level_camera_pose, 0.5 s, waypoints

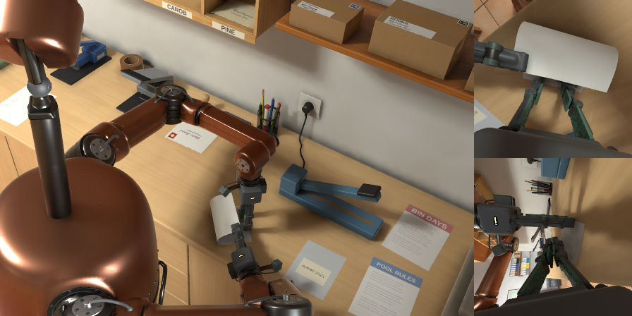R 59 1286 1008, -18 18 97, 36 93 -11, 1. L 89 1325 1085, 0 100 0, -18 0 98, 40. Camera 1348, 3 70 71, 100 -5 0
R515821502482518597536593489001 L522831521500600500482500598040

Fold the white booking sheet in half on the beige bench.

R515827502482521596510597480000 L522832521500600500482500598040
